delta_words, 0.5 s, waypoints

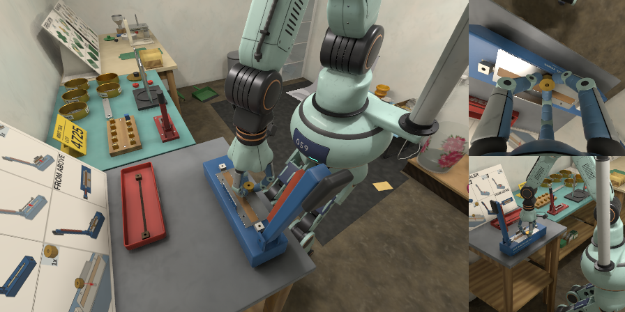R 28 422 358, -1 100 0, 40 1 -92, 19, tips 0 -17 146, 15 10 146, -15 9 146. Base. Camera 498, -1 67 74, 100 2 0

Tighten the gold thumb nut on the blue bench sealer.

R right 1 up 1 cw 63 close 15t500520489i475486484m524486483 B500500500
